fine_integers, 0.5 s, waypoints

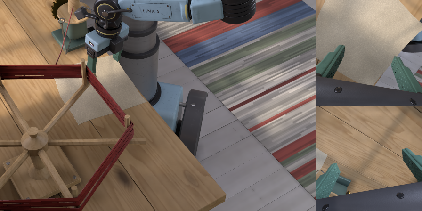R 397 -361 230, 0 0 -100, 0 -100 0, 110. L 356 -3 79, 0 -11 -99, -86 50 -5, 82. Camera 1360 322 1067, -66 -11 -74, -21 98 4
39746,-36146,22985,31410,1,2,11000,35617,-324,7859,15289,-26744,1468,8220

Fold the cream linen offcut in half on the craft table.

39739,-36137,22996,31417,1,0,11000,36492,-1606,7315,10498,-29536,201,8220
